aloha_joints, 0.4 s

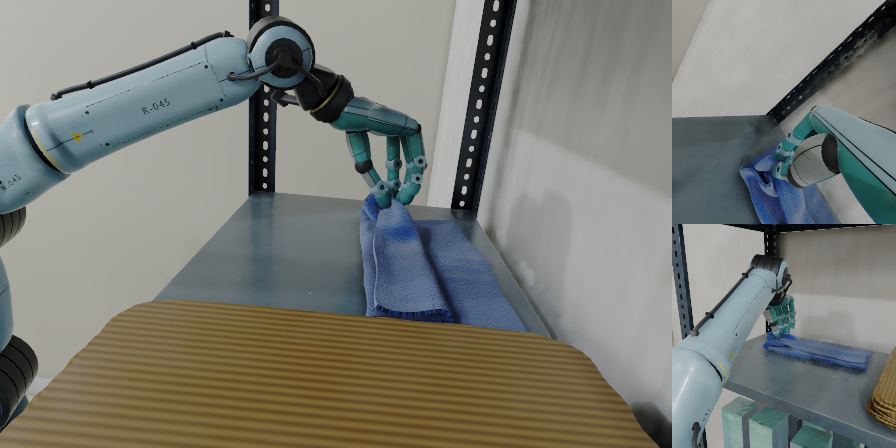R joints -15 -1 -3 71 9 61 -21, 795 192 1355, 31 2 -95, 79 54 27, 1, tips 16 43 149, 26 62 150, 3 61 151, -15 57 145, -33 60 130. Camera 754 -474 1542, -6 94 -34, 99 8 7
[-0.267, -0.015, -0.059, 1.232, 0.162, 1.064, -0.372, 0.00, 0.016, 0.043, 0.149, 0.026, 0.062, 0.150, 0.003, 0.061, 0.151, -0.015, 0.057, 0.145, -0.033, 0.060, 0.130]

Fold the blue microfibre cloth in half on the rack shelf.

[-0.287, 0.033, -0.049, 1.205, 0.098, 1.033, -0.186, 0.00, 0.020, 0.065, 0.142, 0.024, 0.051, 0.146, 0.005, 0.053, 0.147, -0.015, 0.058, 0.145, -0.033, 0.060, 0.130]
